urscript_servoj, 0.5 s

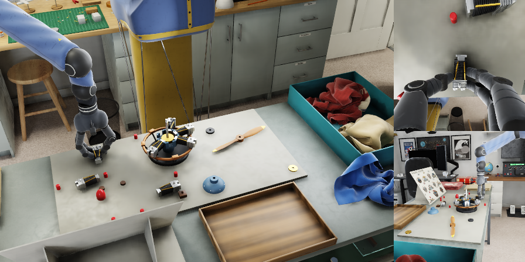R joints 104 65 -125 115 -68 -4 -127, 618 -465 37, 0 0 -100, -11 -99 0, 23, tips 0 -23 175, 15 22 178, -15 24 177. Torso joints 731. Base. Camera 1808 -508 1014, -74 26 -62, 35 94 -1
servoj([1.8220, 1.1418, -2.1758, 2.0041, -1.1853, -0.0647, -2.2115])
rq_move(216)
set_thumb([0.000, -0.023, 0.175])
set_index([0.015, 0.022, 0.178])
set_middle([-0.015, 0.024, 0.177])
set_torso([0.731])
set_base([0.000, 0.000, 0.0000])

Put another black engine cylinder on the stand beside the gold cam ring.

servoj([1.8943, 1.0706, -2.1353, 2.0838, -1.2638, -0.0012, -2.2127])
rq_move(241)
set_thumb([0.000, -0.001, 0.166])
set_index([0.015, 0.004, 0.171])
set_middle([-0.015, 0.006, 0.171])
set_torso([0.729])
set_base([0.000, 0.000, 0.0009])
